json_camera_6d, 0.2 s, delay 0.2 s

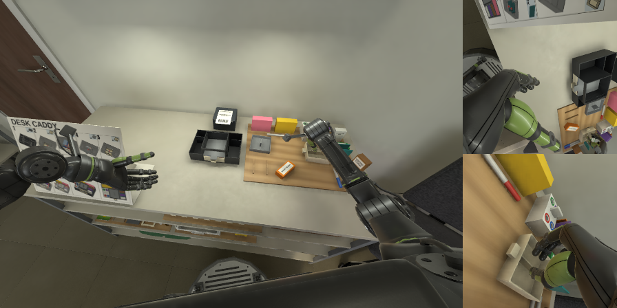R 380 -32 753, 44 64 63, 20 -75 63, 17, tips 15 31 125, 24 63 126, 6 63 125, -10 40 66, -21 39 60. L -245 35 506, 88 -16 44, 29 -56 -78, 96, tips 15 12 123, 21 -106 124, 4 -106 125, -13 -107 122, -28 -104 102. Base. Head -8 50. Camera 617, 0 -64 -77
{"right": {"position": [0.380, -0.032, 0.753], "rotation": [-0.875, 0.153, 0.460, 0.199, -0.752, 0.629], "gripper": 0.017, "thumb": [0.015, 0.031, 0.125], "index": [0.024, 0.063, 0.126], "middle": [0.006, 0.063, 0.125], "ring": [-0.010, 0.040, 0.066], "little": [-0.021, 0.039, 0.060]}, "left": {"position": [-0.245, 0.035, 0.506], "rotation": [-0.372, -0.815, 0.445, 0.291, -0.558, -0.777], "gripper": 0.096, "thumb": [0.015, 0.012, 0.123], "index": [0.021, -0.106, 0.124], "middle": [0.004, -0.106, 0.125], "ring": [-0.013, -0.107, 0.122], "little": [-0.028, -0.104, 0.102]}, "base": [0.000, 0.000, 0.000], "head": [-0.139, 0.874]}

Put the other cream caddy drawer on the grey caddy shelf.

{"right": {"position": [0.381, -0.014, 0.775], "rotation": [-0.874, 0.153, 0.460, 0.199, -0.752, 0.628], "gripper": 0.018, "thumb": [0.015, 0.031, 0.125], "index": [0.023, 0.063, 0.125], "middle": [0.006, 0.063, 0.125], "ring": [-0.010, 0.040, 0.066], "little": [-0.021, 0.039, 0.060]}, "left": {"position": [-0.245, 0.035, 0.507], "rotation": [-0.372, -0.814, 0.445, 0.292, -0.558, -0.777], "gripper": 0.096, "thumb": [0.015, 0.012, 0.123], "index": [0.021, -0.106, 0.124], "middle": [0.004, -0.106, 0.125], "ring": [-0.013, -0.107, 0.122], "little": [-0.028, -0.104, 0.102]}, "base": [0.000, 0.000, 0.000], "head": [-0.138, 0.872]}
